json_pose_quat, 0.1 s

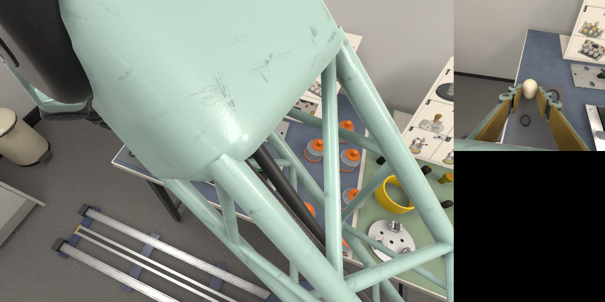R 846 -421 51, 1 -60 -80, -100 -1 0, 41. Base. Camera 404 -31 680, 20 -47 -86, -92 -39 0
{"arm": {"position": [0.846, -0.421, 0.051], "rotation": [0.222, 0.674, -0.668, 0.225], "gripper": 0.041}, "base": [0.000, 0.000, 0.000]}

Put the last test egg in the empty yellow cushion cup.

{"arm": {"position": [0.845, -0.420, 0.072], "rotation": [0.210, 0.674, -0.675, 0.216], "gripper": 0.039}}
